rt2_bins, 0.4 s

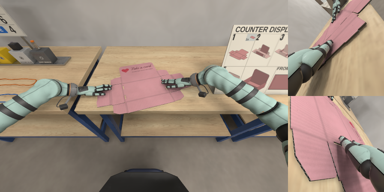R 577 -178 835, 10 12 -99, 48 86 16, 27, tips 46 87 63, 22 122 80, 2 131 83. L 536 253 822, 15 -25 -96, -44 85 -29, 26, tips 46 -87 63, 22 -123 79, 4 -130 81. Base. Head 0 37. Camera 208 0 1253, 62 0 -79, 0 -100 0

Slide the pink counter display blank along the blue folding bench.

0 62 121 126 128 129 139 180 128 128 128 128 128 129 130 127 128 91 128 126 129 128 124 217 128 128 128 129 130 129 128 128 130 128 128 128 128 128
